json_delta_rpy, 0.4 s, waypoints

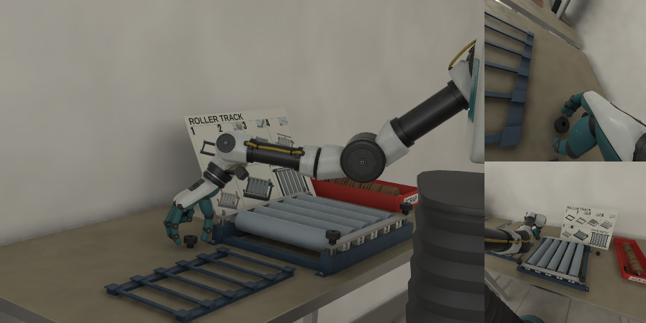R 643 -222 25, 0 0 -100, 85 53 0, 49, tips 15 15 124, 24 79 125, 6 79 125, -10 40 66, -22 39 59. Base. Camera 219 1360 532, 19 -96 -19, -98 -20 5

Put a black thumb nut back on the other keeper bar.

{"arm": {"position": {"x": -0.1, "y": -0.1, "z": 0.0}, "grip": 0.37, "thumb": {"thumb_x": 0.1, "thumb_y": 7.3, "thumb_z": 0.0}, "index": {"index_x": 0.0, "index_y": -7.7, "index_z": 0.0}, "middle": {"middle_x": 0.0, "middle_y": -8.7, "middle_z": 0.0}, "ring": {"ring_x": 0.0, "ring_y": 0.0, "ring_z": -0.2}, "little": {"little_x": 0.4, "little_y": 0.1, "little_z": -0.7}}, "base": {"forward": 0.1, "left": 0.0, "turn_left": 0.0}}
